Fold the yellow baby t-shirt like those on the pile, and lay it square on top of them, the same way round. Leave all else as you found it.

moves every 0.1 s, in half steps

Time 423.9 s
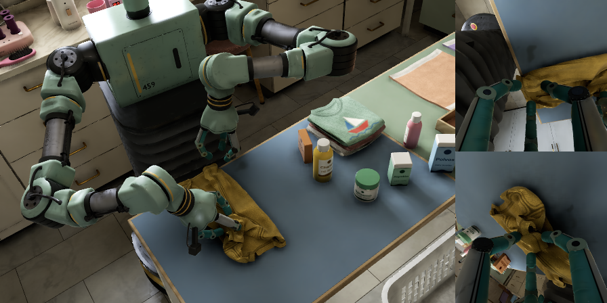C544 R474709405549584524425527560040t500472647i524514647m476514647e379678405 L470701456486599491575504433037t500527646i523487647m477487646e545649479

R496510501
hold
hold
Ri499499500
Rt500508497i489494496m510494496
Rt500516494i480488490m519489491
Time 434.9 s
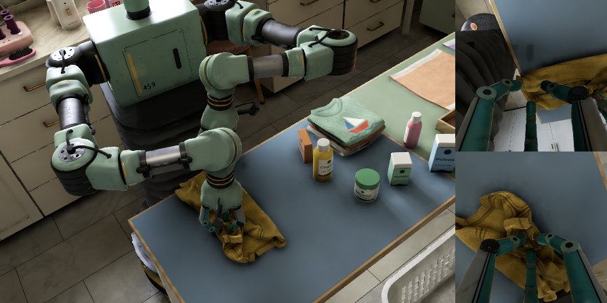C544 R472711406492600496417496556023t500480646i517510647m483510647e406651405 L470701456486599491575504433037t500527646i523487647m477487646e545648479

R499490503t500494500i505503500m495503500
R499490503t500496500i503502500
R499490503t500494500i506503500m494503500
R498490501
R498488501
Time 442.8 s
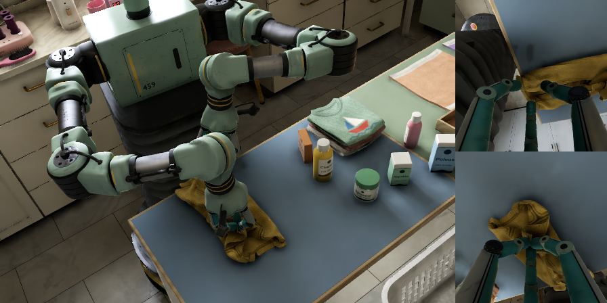C544 R481704401508600504418505556001t500490643i506503642m493504642e404653405 L470701456486599491575504433037t500527646i523487647m477487646e545648479

R520492515485500532500
R520494516485500532500
R520496516485500530500
R520500516483500531500
R518502515483500531500
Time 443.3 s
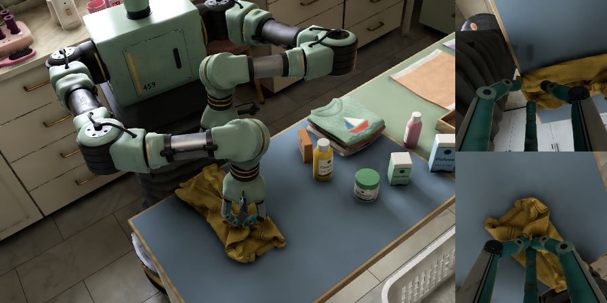C544 R484704404486599494418492557001t500490643i506503642m493504642e420644411 L470701456486599491575504433037t500527646i523487647m477487646e545648479

R518504515484500533500
R517506513485500532500
R516508516485500532500
R515510514485500530500
R513508515485500530500
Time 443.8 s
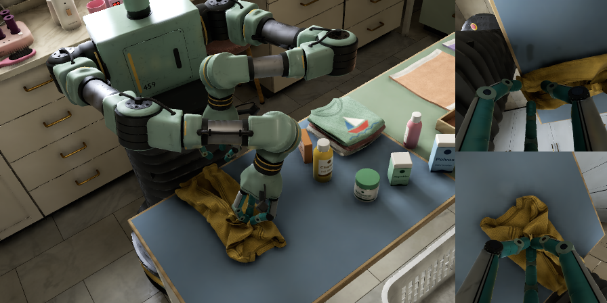C544 R488706406465592484421480558001t500490643i506503642m494504642e437641423 L470701456486599491575505433037t500527646i523487647m477487646e545648479

R513510513486500528500
R511508513489500518500
R508510512
R506508511t500515492
R503508508m517490488
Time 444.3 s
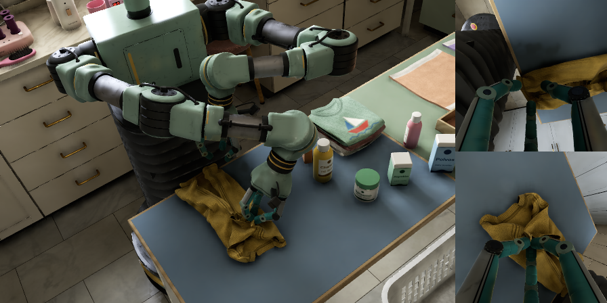C544 R490708408455587479424475559000t500490643i506503642m494504642e447643432 L470701456486599491575505433037t500527646i523487647m477487646e545648479

R502506506i483490487
R501504504i482490487
R499502504
Rm518489487
hold
Rt500515491
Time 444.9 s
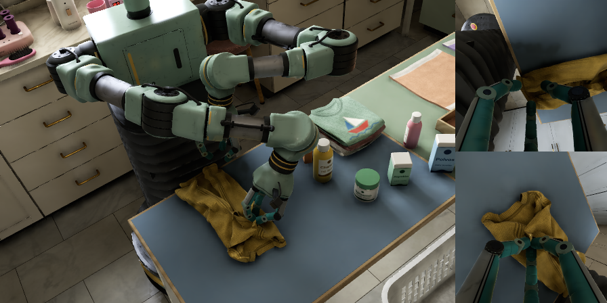C544 R491709408455587478423475559000t500490644i506504643m494504642e448644433 L470701456486599491575505433037t500527646i523487647m477487646e545648479

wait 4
R494496500
R492496501
hold
hold
hold
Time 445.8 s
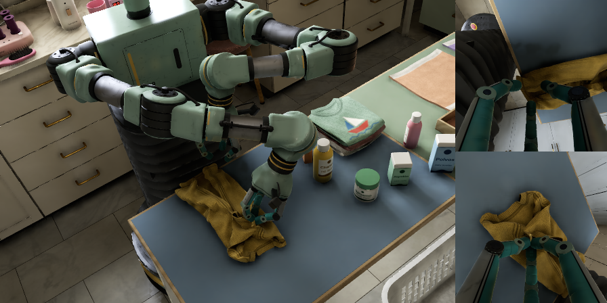C544 R490709408455587479423475559000t500490644i506504643m494504642e448644432 L470701456486599491575505433037t500527646i523487647m477487646e545648479

R496498501
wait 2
R499498504
R502498506
R505498509501500497500
R506500511
R506500513
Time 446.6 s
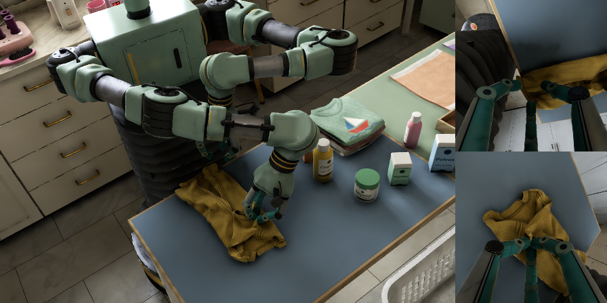C544 R491709409456587479423476559000t500490644i506504643m494504642e448644433 L470701456486599491575505433037t500527646i523487647m477487646e545648479

R506500513501500497500
R508500512503500495500
R508500512
R508500512
R506500511501500497500
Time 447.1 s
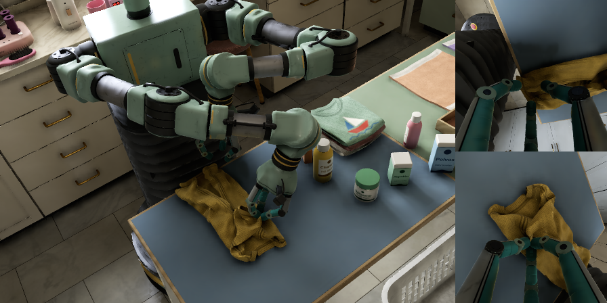C544 R494710411458588480423477559000t500490644i506504643m494504642e449645434 L470701456486599491575505433037t500527646i523487647m477487646e545648479

R505498509501498497500
R503498508
hold
R497498503499500498500
hold
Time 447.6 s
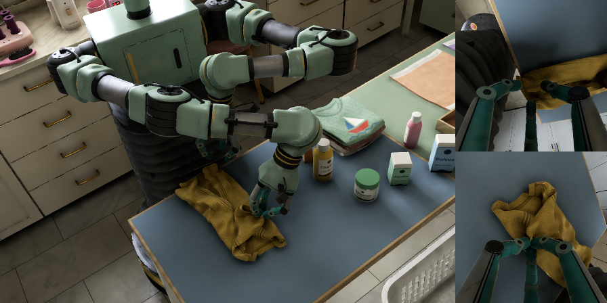C544 R495710413459589480422477558000t500490644i506504643m494504642e450645435 L470701456486599491575505433037t500527646i523487647m477487646e545648479

hold
hold
hold
R496498501497508499500
R496498501494514496500
R494498502489526493500
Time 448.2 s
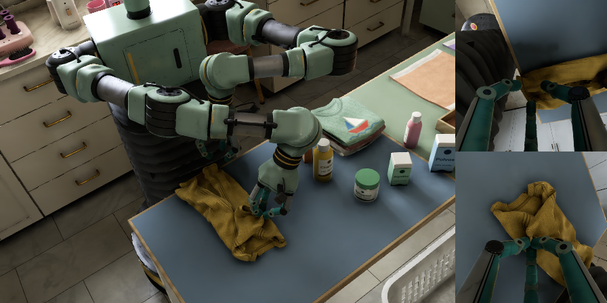C544 R495710412459589480424479561000t500490644i506504643m494504642e450645435 L470701456486599491575505433037t500527646i523487647m477487646e545648479

R494498502486534490500
R494498502484542489500e498516494
R495498504482544489500
R494498502480546490500
R492498503480546490500
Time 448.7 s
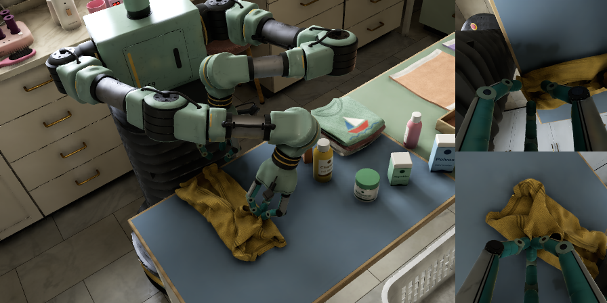C544 R495710412460590481442491581000t500490644i506504643m494504642e448647433 L470701456486599491575505433037t500527646i523487647m477487646e545648479

R494498502481546487500
R494498502481546487500
R494498502481546487500
R494498502482544489500
R494498502484538491500
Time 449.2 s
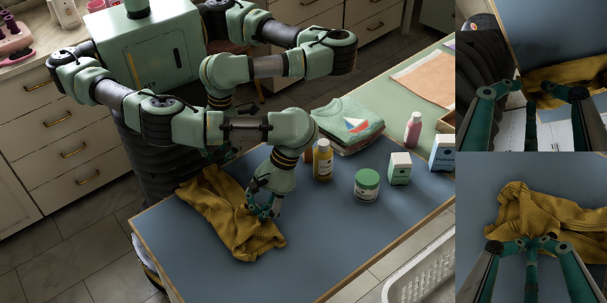C544 R494711413462591482470507595000t500490644i506504643m494504642e447648431 L470701456486599491575505433037t500527646i523487647m477487646e545648479

R494498502487530494500m517489487
Rt500510495i488493492m512492492
Rt500501500i499500500m500499500
Rt500493502i508505503m492504503
Rt500492503i509505504m490505504
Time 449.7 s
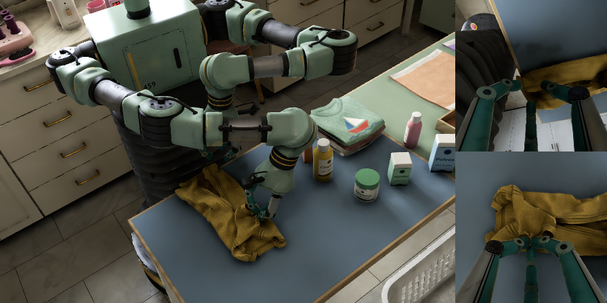C544 R494711413462591482484513598004t500489645i508505644m492505644e446648431 L470701456486599491575505433037t500527646i523487647m477487646e545648479

Ri509505503
Rt500494501i506504502m493503502
R499496503i504502500m496502500
R499494503
R501492504t500495500i505502500m496503500
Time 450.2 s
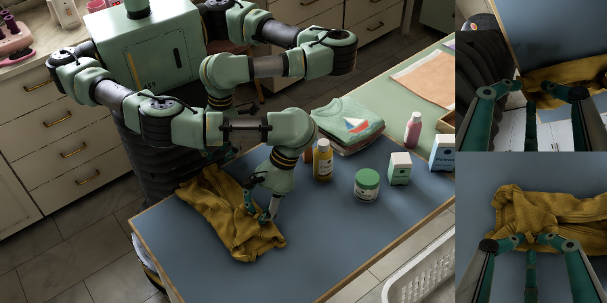C544 R494711413462591482483513598025t500479647i518510647m482510646e447648431 L470701456486599491575505433037t500527646i523487647m477487646e545648479

R501490504t500496500i504502500m497502500
R501490504t500495500i505503500m495503500
R499490503
R499492503
hold
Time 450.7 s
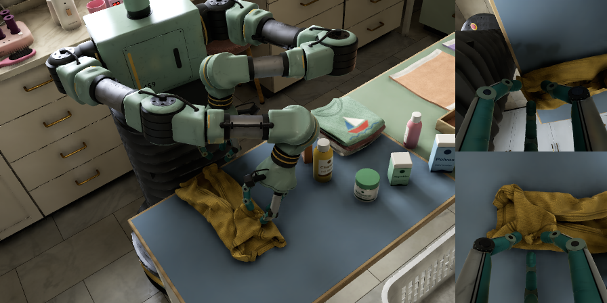C544 R495709413462591482483513598038t500473647i523513647m477513646e447647432 L470701456486599491575505433037t500527646i523487647m477487646e545648479

hold
hold
R497494503
R499488504
R502480506
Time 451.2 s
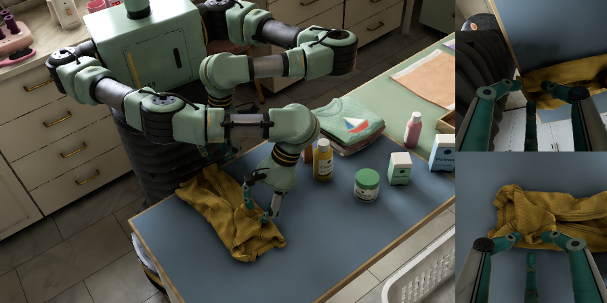C544 R495708413462591482483513598038t500473647i524513647m476514646e448647432 L470701456486599491575505433037t500527646i523487647m477487646e545648479

R503474508
R501468508
R496464508499500498500
R489458504503500495500
R477454501505498490500
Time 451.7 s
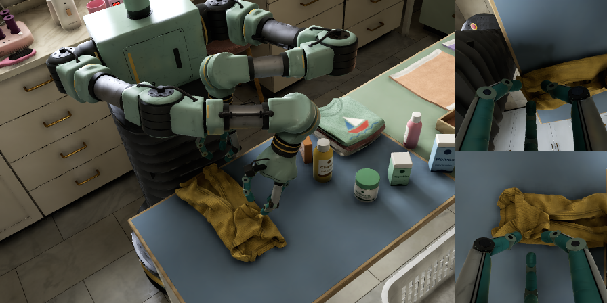C544 R495702414463591482483513598038t500473647i524513647m476514646e448643432 L470701456486599491575505433037t500527646i523487647m477487646e545648479

R464452499508496487500
R453454499508496485500
R447460499509496484500
R445470499509494484500
R444480502509494484500
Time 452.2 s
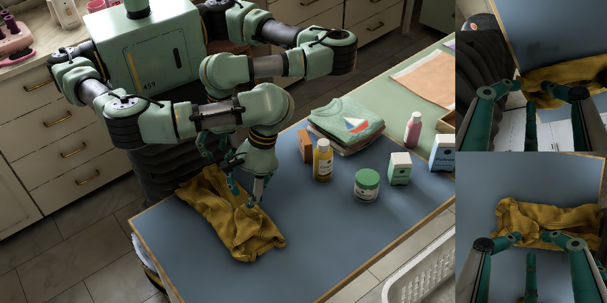C544 R487695414473595486481509598038t500473647i524513647m476514646e434638420 L470701456486599491575505433037t500527646i523487647m477487646e545648479

R444488504509494484500
R443492506509494484500
R441492507510494486500
R439494508510494486500
R438494510510496486500
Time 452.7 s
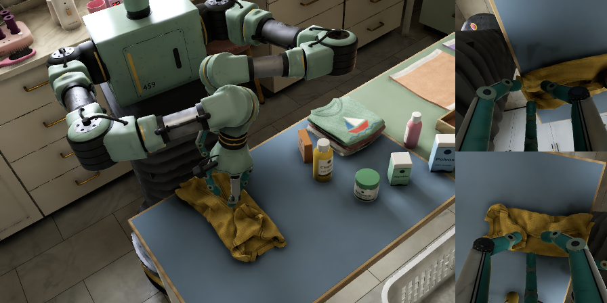C544 R476693415484598491478505597038t500473647i524513647m476514646e418640410 L470701456486599491575505433037t500527646i523487647m477487646e545648479

R436496511509496484500
R435496513509496484500
R436496515509494484500
R438496517509494484500
R441496518509494484500
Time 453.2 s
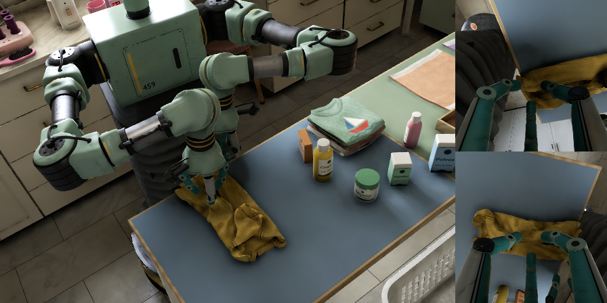C544 R464693418496600497475501597038t500473647i524513647m476514646e401645404 L470701456486599491575505433037t500527646i523487647m477487646e545648479

R441496520509494484500
R444498521509494484500
R446498522509494484500
R449500525512494485500
R452504527512494485500
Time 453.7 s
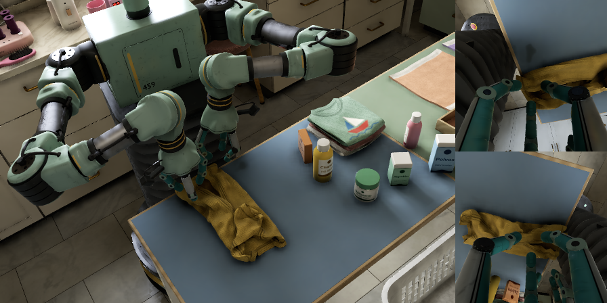C544 R453693422507600504470498596038t500473647i524513647m476514646e386652402 L470701456486599491575505433037t500527646i523487647m477487646e545648479

R453508529510494486500
R453514530510494486500
R456516532507496489500
R458518531
R462520532501500497500
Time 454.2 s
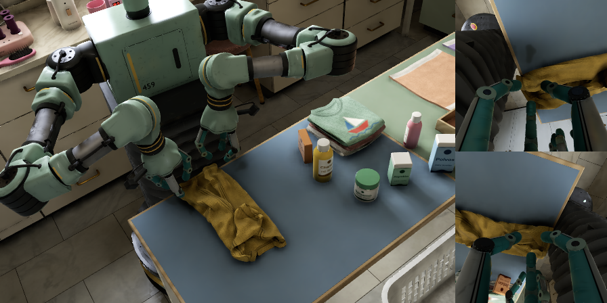C544 R445696428514598510467495594038t500473647i524513647m476514646e374660402 L470701456486599491575504433037t500527646i523487647m477487646e545648479

R468518530
R472518528
R477514525
R481512519
R488508515
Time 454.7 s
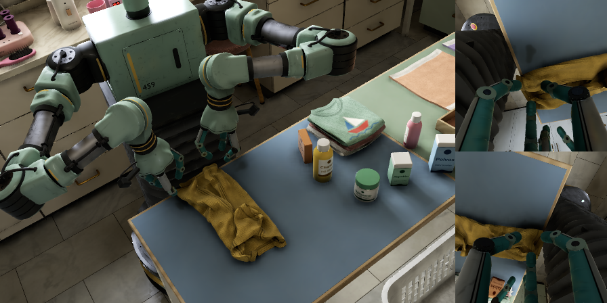C544 R440700432515598510468495595038t500473647i524513647m476514646e369663403 L470701456486599491575504433037t500527646i523487647m477487646e545648479

hold
hold
R499498503
R499498503
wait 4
R503498503
hold
hold
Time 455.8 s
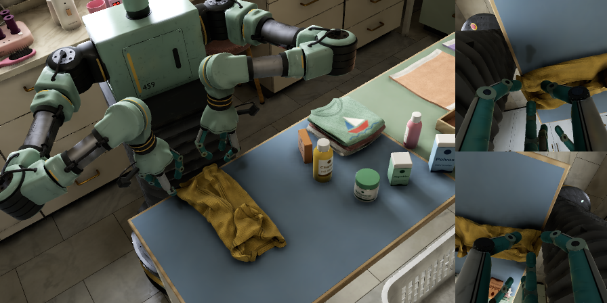C544 R439701433514598510468495594038t500473647i524513647m476514646e369664403 L470701456486599491575504433037t500527646i523487647m477487646e545648479

hold
hold
L501496497t500492500i492504500m507504500
L504494492t500498500i497502499m502501500
L509492482t500491497i488507495m511506496
L513490475t500495500i495502500m504502500
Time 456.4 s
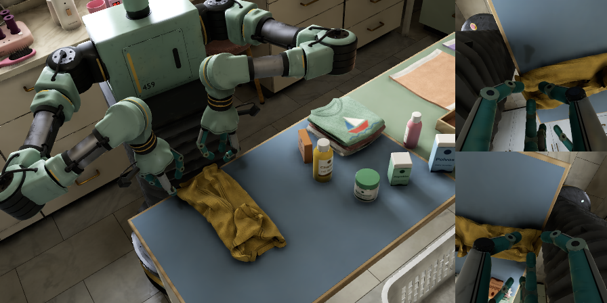C544 R439701433514598510468495595038t500473647i524513647m476514646e369664403 L471700454486599491574504433026t500522646i517490645m482489646e545648479

L518488465t500497501i498501501
L520486458501500497500t500499502i500500502m500500502
L522486453t500497499i495503498m505503498
L521486449t500487494i485509492m515509492
L523488448t500497499i498501499m503502499
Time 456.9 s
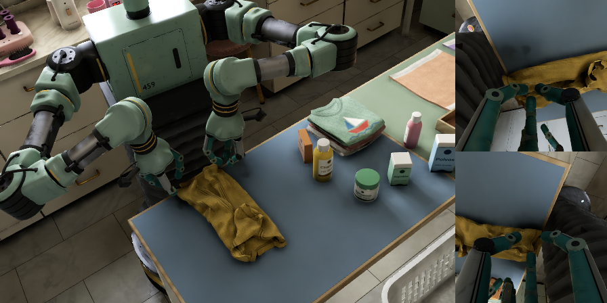C544 R439701433514598510468495595038t500473647i524513647m476514646e369664403 L475698446487599492575504434008t500513645i509495644m490494644e546646480

L522488446501500497500t500494497i493504496m507504496
L523490448t500506503i507496504m494496504
L522492446
L522496446501500497500m494496504
L521498444
